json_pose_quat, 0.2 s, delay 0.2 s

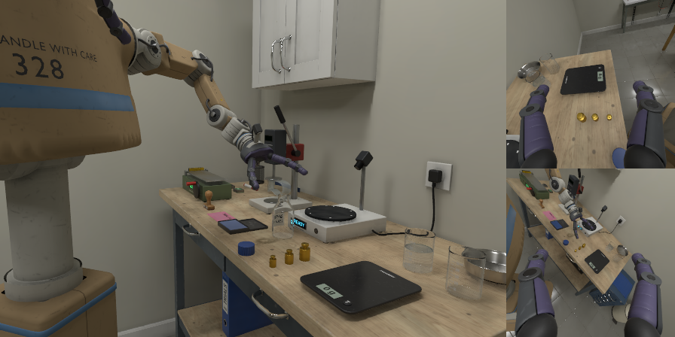R 277 -15 525, 21 86 -46, 93 -4 36, 126, tips 0 -74 146, 0 74 147. L 368 372 228, 71 -54 -46, -67 -73 -17, 126, tips 0 75 146, 0 -74 147. Camera 558 -469 380, -29 94 -15, 95 30 1
{"right": {"position": [0.277, -0.015, 0.525], "rotation": [0.231, -0.548, -0.653, -0.468], "gripper": 0.126, "thumb": [0.000, -0.074, 0.146], "index": [0.000, 0.074, 0.147]}, "left": {"position": [0.368, 0.372, 0.228], "rotation": [0.121, 0.779, -0.348, 0.507], "gripper": 0.126, "thumb": [0.000, 0.075, 0.146], "index": [0.000, -0.074, 0.147]}}

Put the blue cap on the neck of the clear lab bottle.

{"right": {"position": [0.277, -0.014, 0.525], "rotation": [0.231, -0.548, -0.653, -0.469]}, "left": {"position": [0.306, 0.395, 0.129], "rotation": [0.081, 0.857, -0.187, 0.474]}}
